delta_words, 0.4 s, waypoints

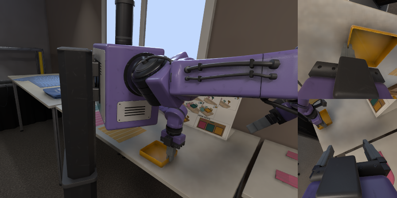R 406 227 527, -35 77 54, 84 0 55, 94. L 129 451 625, 0 100 0, -77 0 64, 2. Base. Camera 473, 2 29 96, 100 -8 0

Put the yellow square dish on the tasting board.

R right 0 L up 32 away 3 close 2 B500500500
